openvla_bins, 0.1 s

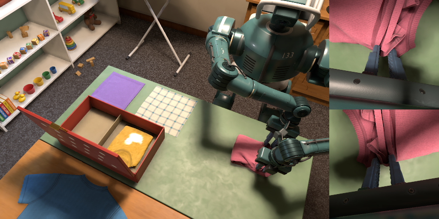R 433 141 1035, -24 72 66, -90 -42 13, 19. L 374 225 966, -9 47 88, 90 41 -13, 18. Base. Camera 946, -1 -61 -79

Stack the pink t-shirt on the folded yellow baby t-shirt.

129 129 128 127 130 127 55 129 129 128 127 130 126 59 128 128 128
